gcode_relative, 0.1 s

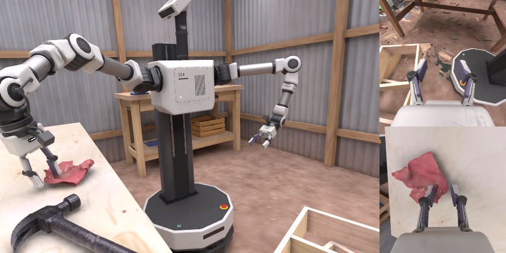R 493 -663 809, -14 22 -97, 51 -82 -26, 37. L 339 252 667, 15 -89 -43, -99 -17 0, 70. Camera 1146 -615 1035, -84 49 -22, 51 86 -6

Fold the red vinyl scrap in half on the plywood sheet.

T1 G91 G1 X0.0 Y1.3 Z-0.1 A-0.4 B-0.4 C-0.5 S25.4
